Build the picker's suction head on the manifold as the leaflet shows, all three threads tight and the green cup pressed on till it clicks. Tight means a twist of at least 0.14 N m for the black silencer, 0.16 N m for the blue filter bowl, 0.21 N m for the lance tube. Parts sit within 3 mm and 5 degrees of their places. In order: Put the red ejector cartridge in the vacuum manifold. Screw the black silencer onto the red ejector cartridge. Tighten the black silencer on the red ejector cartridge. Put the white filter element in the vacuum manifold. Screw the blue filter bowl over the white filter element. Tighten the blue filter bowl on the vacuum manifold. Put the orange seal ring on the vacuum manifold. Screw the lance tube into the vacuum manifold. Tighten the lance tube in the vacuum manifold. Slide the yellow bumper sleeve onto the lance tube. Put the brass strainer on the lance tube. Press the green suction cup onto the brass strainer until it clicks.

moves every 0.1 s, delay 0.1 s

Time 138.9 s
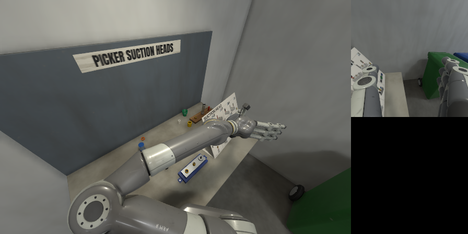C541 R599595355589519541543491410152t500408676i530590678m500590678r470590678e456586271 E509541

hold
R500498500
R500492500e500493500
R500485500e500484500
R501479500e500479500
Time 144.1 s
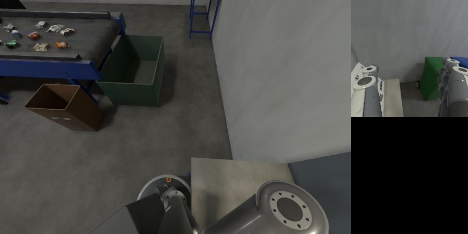C560 R523590079467519407406491531152t500408676i530590678m500590678r470590678e563581239 E643560

B445500500
B445500500
B449500500
B459500500
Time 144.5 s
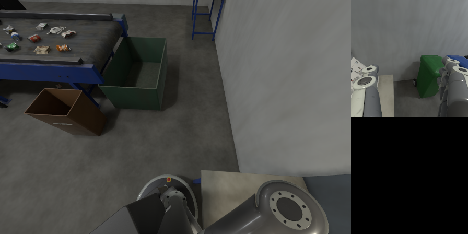C560 R523589079468519407405491531152t500408676i530590678m500590678r470590678e562580241 E643560

B472500500
B486500500
hold
hold
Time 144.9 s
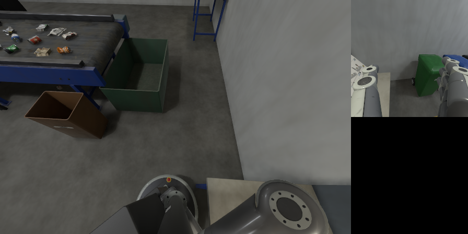C560 R523589079468519407405491531152t500408676i530590678m500590678r470590678e562580240 E643560

hold
hold
hold
hold
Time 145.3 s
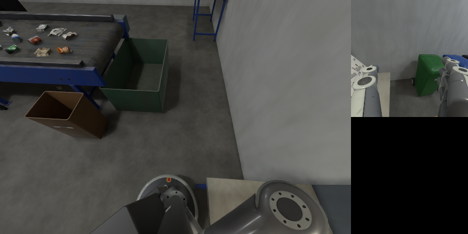C560 R523589079468519407405491531152t500408676i530590678m500590678r470590678e562580241 E643560

E497500
E486500
E466498
E443497
E419495
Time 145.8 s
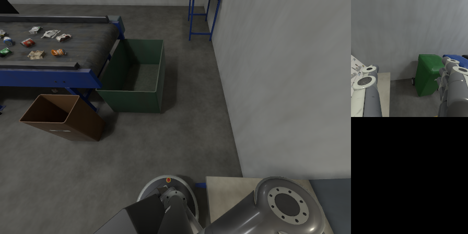C560 R528589080471519406404491528152t500408676i530590678m500590678r470590678e562580243 E641560

E396494
E375493
E357492
E342491
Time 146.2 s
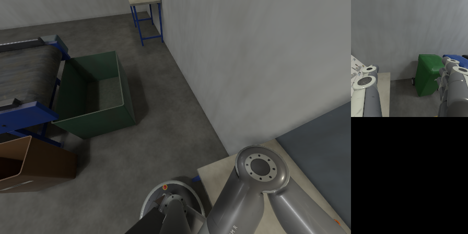C558 R591590106513519403402491485152t500408676i530590678m500590678r470590678e553581267 E616559

E331490
E325490
E322490
E323490
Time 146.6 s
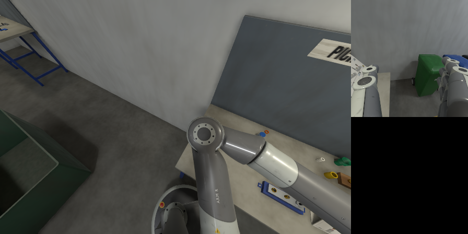C556 R655590197574519436436491424152t500408676i530590678m500590678r470590678e519581293 E575556

E329490
E339491
E352492
E369493
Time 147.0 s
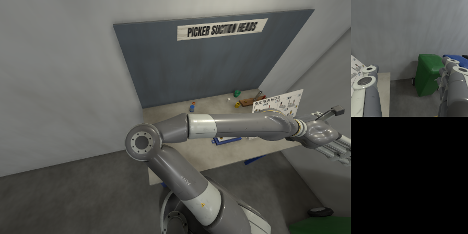C553 R638591312598519505507491401152t500408676i530590678m500590678r470590678e474582288 E531554

E388494
E411495
E435496
E461497
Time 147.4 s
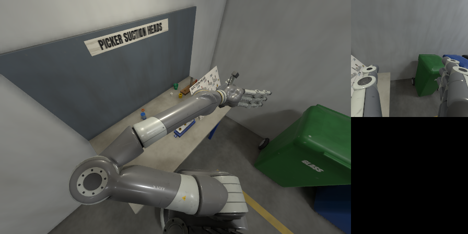C552 R580592370582519554556491418152t500408676i530590678m500590678r470590678e450582266 E501552

hold
hold
hold
hold
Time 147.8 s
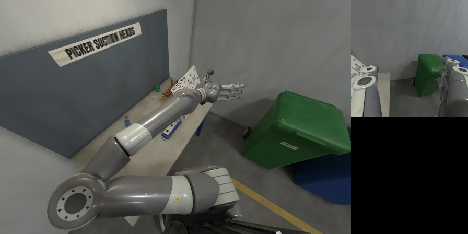C551 R561592379574519564566491426152t500408676i530590678m500590678r470590678e447583259 E493552

hold
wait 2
B500500495
B500500486
B500500474
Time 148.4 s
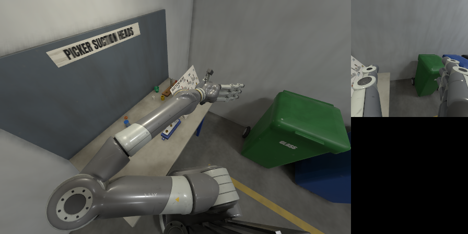C551 R561592379574519564567491426152t500408676i530590678m500590678r470590678e447583259 E493552

B500500463
R502500500 B500500452
B500500443
B500500436
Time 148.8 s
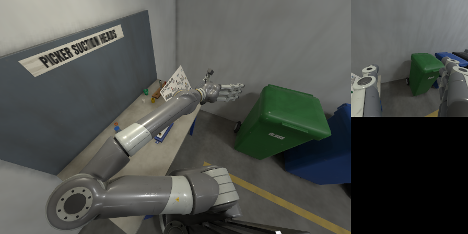C551 R561592379574519564567491426152t500408676i530590678m500590678r470590678e447582257 E493552

B500500431
B500500426
R501500500 B500500424
B500500424
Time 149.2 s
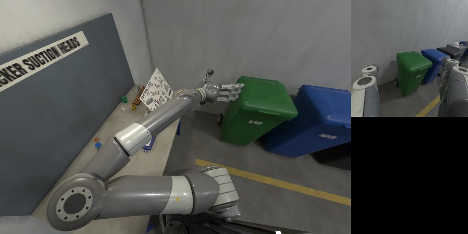C551 R561592379574519564567491426152t500408676i530590678m500590678r470590678e447582259 E493552

B500500425
B500500428
B500500434
B500500441
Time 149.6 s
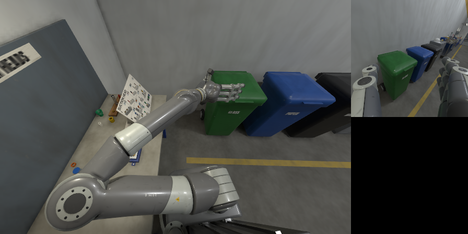C551 R561592379574519564567491426152t500408676i530590678m500590678r470590678e447582257 E493552

B500500449
R499500500 B500500459
B500500470
B500500482
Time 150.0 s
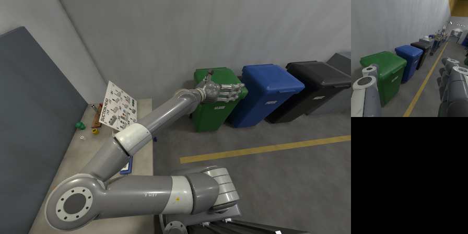C551 R561592379574519564567491426152t500408676i530590678m500590678r470590678e447582258 E493552

B500500492
R499500500 B504500499
B512500501
B521500501
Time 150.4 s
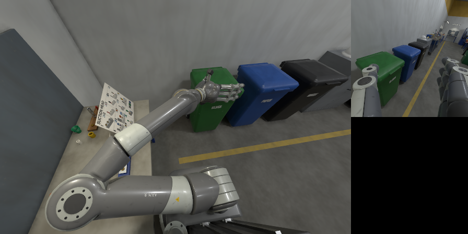C551 R561592380574519564567491426152t500408676i530590678m500590678r470590678e447582259 E493552

B529500500
B537500500
B543500501
B550500501
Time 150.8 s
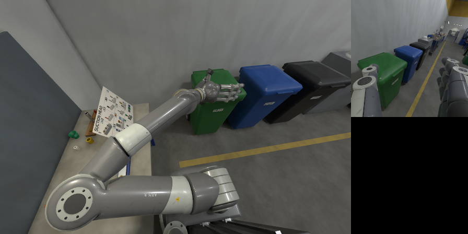C551 R561592380574519564567491426152t500408676i530590678m500590678r470590678e446583259 E493552

B556500501
B561500500
B564500500
B566500500
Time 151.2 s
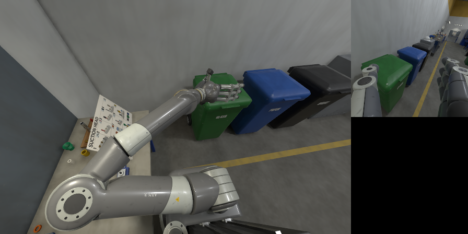C551 R561592379574519564567491426152t500408676i530590678m500590678r470590678e447583255 E493552

B568500501
B570500501
B569500500
B567500500
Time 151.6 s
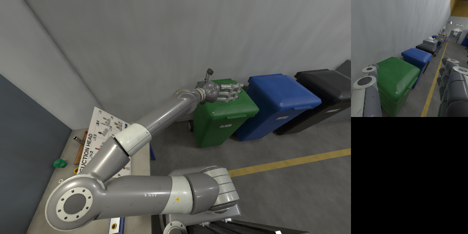C551 R561592379574519564567491426152t500408676i530590678m500590678r470590678e447583255 E493552

B564500500
B561500500
B556500500
B550500501
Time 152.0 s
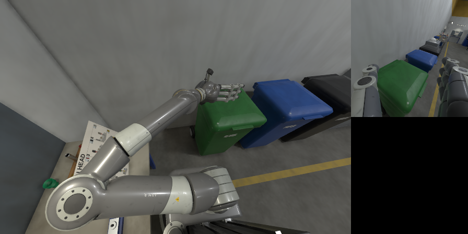C551 R561592379574519564567491426152t500408676i530590678m500590678r470590678e447583256 E493552

B544500501
B537500500
B530500500
B521500500
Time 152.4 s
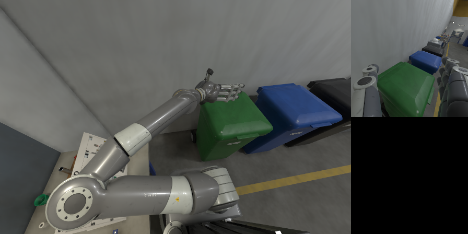C551 R561592379574519564566491426152t500408676i530590678m500590678r470590678e446583259 E493552

B513500500
hold
B500500504
B499500510
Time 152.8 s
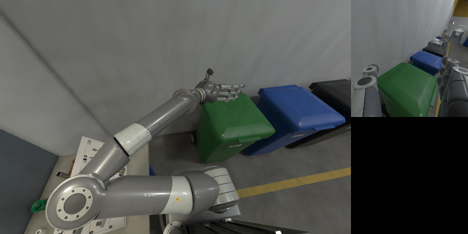C551 R561592379574519564566491426152t500408676i530590678m500590678r470590678e446583259 E493552

B500500517
B500500524
B500500530
R499499499 B500500536
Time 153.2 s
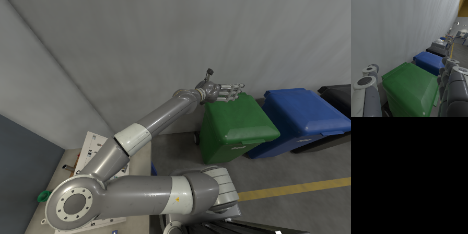C551 R561592379574519564567491426152t500408676i530590678m500590678r470590678e447583260 E493552

B500500542
B500500548
B500500553
B500500559
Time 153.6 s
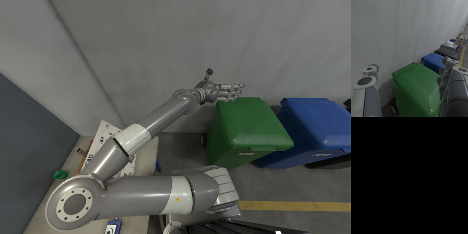C551 R561592379574519564567491426152t500408676i530590678m500590678r470590678e446583261 E493552

R500500500 B500500563
B500500567
B500500570
R500500500 B500500574
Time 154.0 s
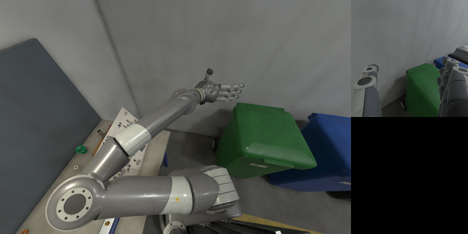C551 R560592379574519564567491426152t500408676i530590678m500590678r470590678e447583261 E493552

B500500577
B500500579
R500500500 B500500581
B500500583
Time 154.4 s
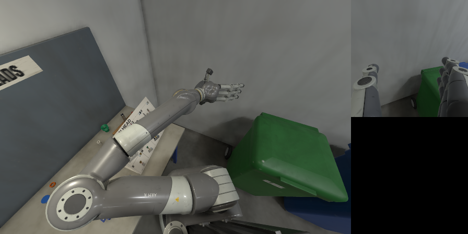C551 R560592380574519564566491426152t500408676i530590678m500590678r470590678e446583259 E493552

B500500583
B500500583
B500500583
B500500582
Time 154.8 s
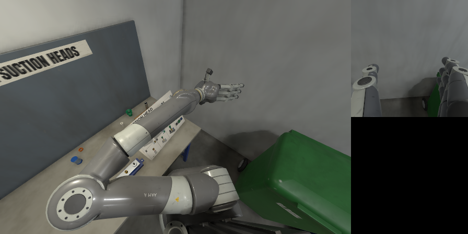C551 R560592380574519564566491426152t500408676i530590678m500590678r470590678e446583262 E493552

B500500580
B500500578
B500500576
B500500573
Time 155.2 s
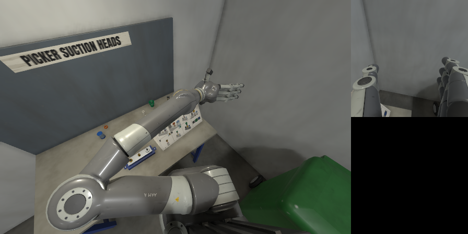C551 R560592380574519564566491426152t500408676i530590678m500590678r470590678e446583262 E493552

B500500569
B500500565
B500500561
R501500500 B500500556
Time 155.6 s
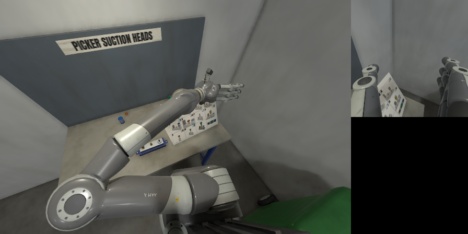C551 R560592380574519564566491426152t500408676i530590678m500590678r470590678e446583261 E493552

B500500550
B500500545
B500500540
B500500534
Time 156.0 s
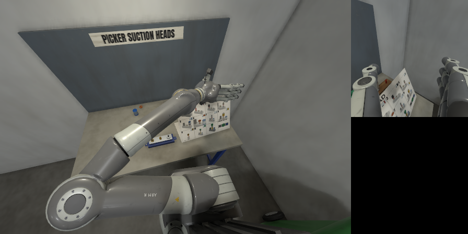C551 R560592380574519564566491426152t500408676i530590678m500590678r470590678e446583260 E493552

R501500500 B500500527
B500500520
B500500514
R501500500 B500500507
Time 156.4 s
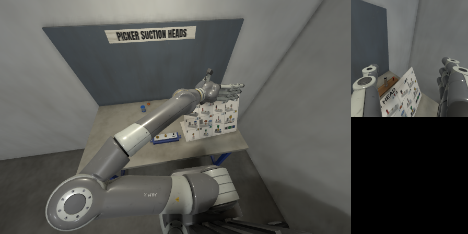C551 R561592380574519564567491426152t500408676i530590678m500590678r470590678e446583259 E493552

hold
hold
hold
hold
Ri500502499r500502499
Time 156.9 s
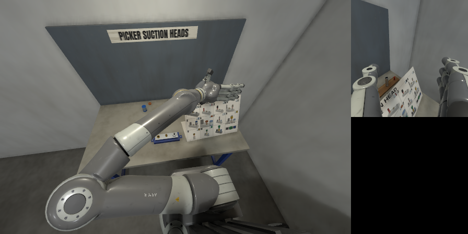C551 R561592379574519564567491426152t500408676i530590678m500590678r470590678e446583259 E493552

Ri500511495r500511495
Ri500517491r500517491
Ri500523487r500523487
Ri500521487r500521487
Ri500518487r500518487
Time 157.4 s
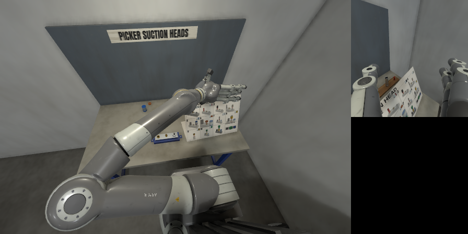C551 R561592379574519564567491426152t500408676i530603672m500590678r470603672e446583259 E493552

hold
hold
Ri500504497r500504497
R501503505497500500500t500509500i500503497m500492500r500503497
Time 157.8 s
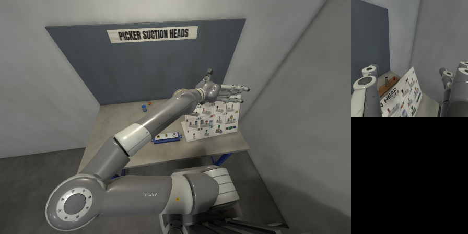C551 R561592379574519564567491426152t500407676i530622660m500590678r470622660e446583259 E493552

R503508513493499499500t500512500m500488500
R507515524488499498500t500511500m500489500
R510520532483498497500t500509499m500490499
R511525539479497497500t500508499m500489499
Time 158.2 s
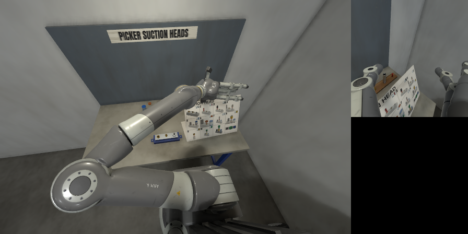C551 R563597387574526562567479429135t500419677i530625657m500578679r470625657e448578266 E493552

R512529544475496498500t500507500m500489500
R514531547473494498500t500506500m500488500
R515532548472492498500t500507500m500487500
R514532546473491498500t500508500m500488500
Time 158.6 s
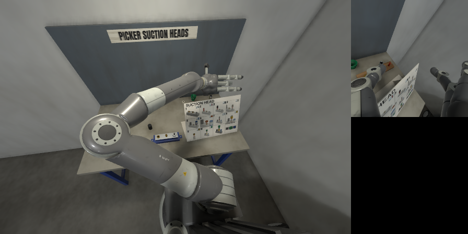C551 R568608404573542554569454443116t500426676i530625657m500566678r470625657e457566289 E493552

R514530543474490498500t500508499m500488500
R514530540474488499500t500508499m500488500
R515532539473486499500t500509500m500488500e540496550
R517534537472484500500t500509500m500488500e538508551
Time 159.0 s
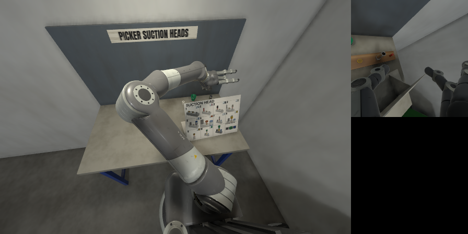C551 R575625425567562541572433482089t500436676i530625657m500548678r470625657e474559313 E493552

R517536534472482500500t500510500m500488500
R518534529473480500500t500510500m500488500
R517532525474479501500t500510500m500495500
R516531521475477502500t500512500m500495500
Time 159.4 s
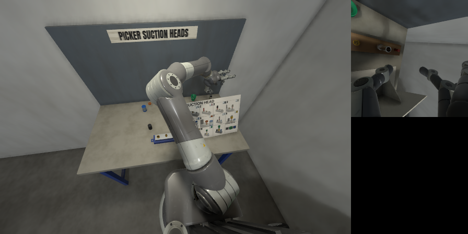C551 R582640439559576528569435531064t500447676i530625657m500534678r470625657e492563334 E493552

R515529518477476502500t500512500m500497500
R515526514479475503500t500512500
R514524511480473504500t500512500
R513522508481472504500t500503499i500499501m500493498r500499501
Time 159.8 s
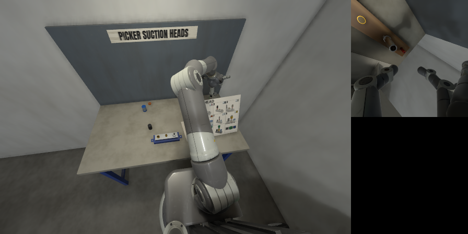C551 R589653446548586519550456574048t500460676i530625657m500531678r470625657e512566347 E493552

R511520506483472504500t500501500i500500501m500499500r500500501
R510518506484472505500t500503500m500497500
R510516505485472505500t500511498i500496504m500489497r500496504
R510514504487473505500t500504500i500499500m500502500r500499500
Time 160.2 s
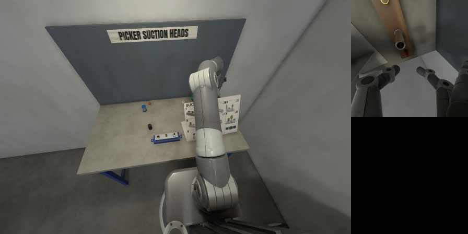C551 R593662449536593512514482597040t500464676i530625657m500528678r470625657e530570352 E493552

R508512503490475505500i500501499m500505501r500501499
R507510502492478505500
R506510500493482504500
R505512499495486503500
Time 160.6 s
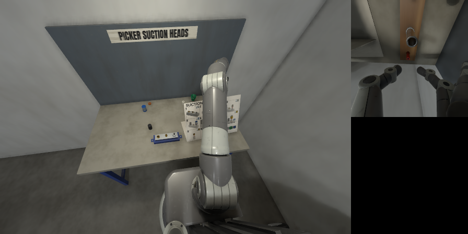C551 R596667450525596509478497598038t500468676i530625657m500530678r470625657e542575355 E493552

R502512500497492502500
R501511500499497501500
R500507500
R500502499
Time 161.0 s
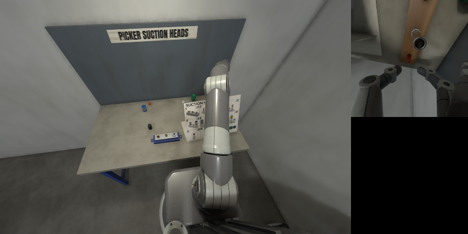C551 R597672450522597507468500595039t500468676i530625657m500530678r470625657e547579356 E493552

R500500499
hold
hold
R502505501
R505510501
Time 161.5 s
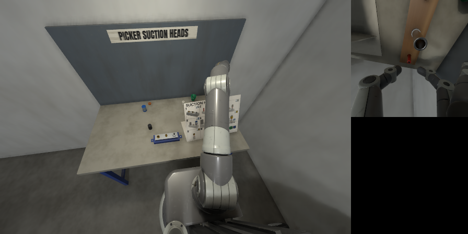C551 R597672450522597507468500595039t500468676i530625657m500530678r470625657e547579356 E493552

R507515501
R507517502
R505517502500499500500
R503517502
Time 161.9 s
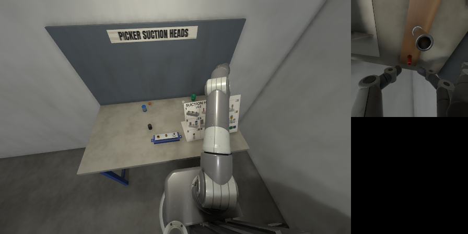C551 R600678451522597507468500595039t500468676i530625657m500530678r470625657e549583358 E493552

R501516501
R500513500
R500510500
R500507500
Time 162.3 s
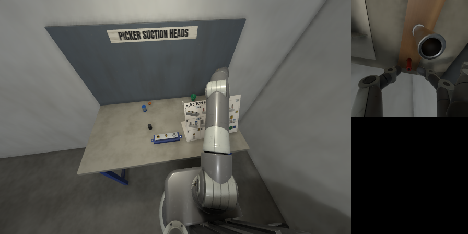C551 R601685451522597507467500595039t500468676i530625657m500530678r470625657e550588359 E493552

R500505500
hold
hold
hold
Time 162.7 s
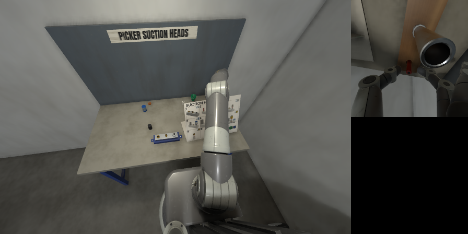C551 R601688451522597507467500595039t500468676i530625657m500530678r470625657e550589360 E493552

Rt500505500m500495500
R499500500
Rm500495500
Rt500505500m500495500
Rt500504500m500495500
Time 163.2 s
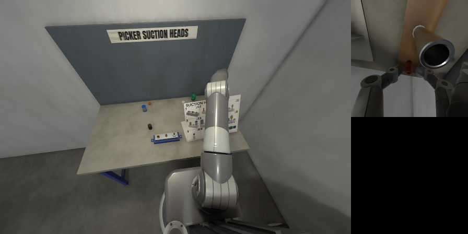C551 R600688451522597507467500595030t500472676i530625657m500525678r470625657e550588360 E493552

Rt500504500m500495500
Rt500504500m500495500
Rt500504500m500495500
Rt500504500m500495500
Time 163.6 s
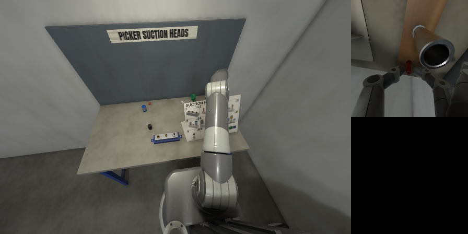C551 R600688451522597507467500595019t500477676i530625657m500519678r470625657e550588360 E493552

Rt500504500m500495500
Rt500504500m500495500
Rt500504500m500495500
R500499500t500501500i500499501m500497499
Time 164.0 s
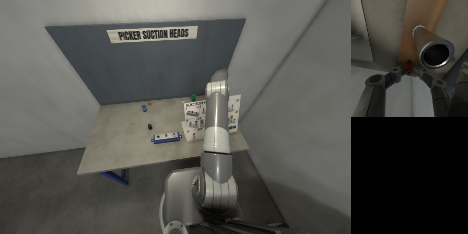C551 R600688451522597507467500595011t500480676i530625657m500515679r470625657e550588360 E493552

R500496500t500504498i500497503m500493496r500497503
R500493500t500506497i500493506m500489494r500493506
R500490500t500507497i500492507m500489495r500493506
R500490499i500492507m500489496r500492506
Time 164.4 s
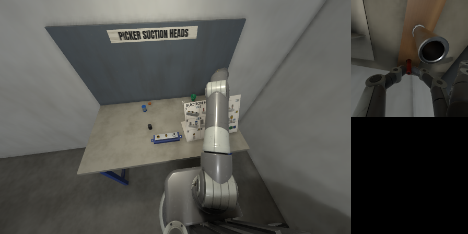C551 R600685451522597507467500595009t500481675i530620661m500514677r470621661e550588359 E493552

R500492500i500492506r500492506
R500495500i500492506r500492506
R500497500i500493505r500492505
Rr500492505
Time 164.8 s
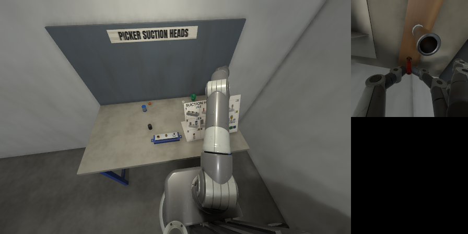C551 R600682451522597507467500595009t500481675i530611668m500514678r470611668e550586359 E493552

Rt500507498i500498501r500493504
Rr500492504
Ri500499500
Ri500496502r500494503
